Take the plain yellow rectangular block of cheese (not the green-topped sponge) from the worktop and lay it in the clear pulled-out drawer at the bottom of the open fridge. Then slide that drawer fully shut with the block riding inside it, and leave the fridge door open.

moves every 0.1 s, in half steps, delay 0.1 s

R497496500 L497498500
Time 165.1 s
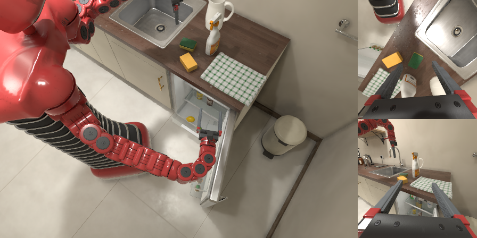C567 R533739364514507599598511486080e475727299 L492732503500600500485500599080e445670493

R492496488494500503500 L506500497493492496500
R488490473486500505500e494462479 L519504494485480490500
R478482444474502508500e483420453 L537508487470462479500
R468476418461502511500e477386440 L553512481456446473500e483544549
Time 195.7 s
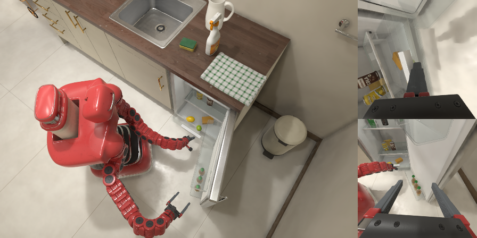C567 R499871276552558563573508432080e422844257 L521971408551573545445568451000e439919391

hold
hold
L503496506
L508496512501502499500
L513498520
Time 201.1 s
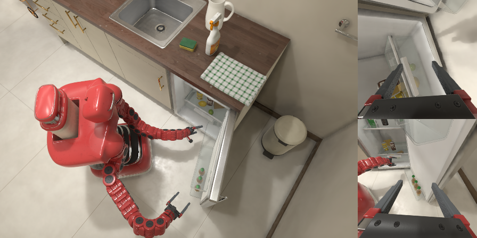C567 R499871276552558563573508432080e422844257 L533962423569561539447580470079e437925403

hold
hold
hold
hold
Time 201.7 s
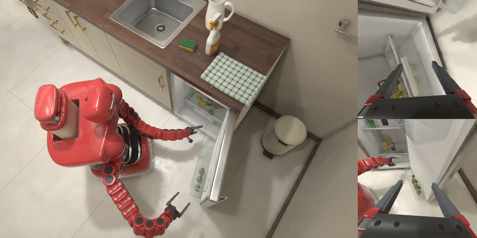C567 R499871276552558563573508432080e422844257 L533962423569561539447580470079e437925403

done
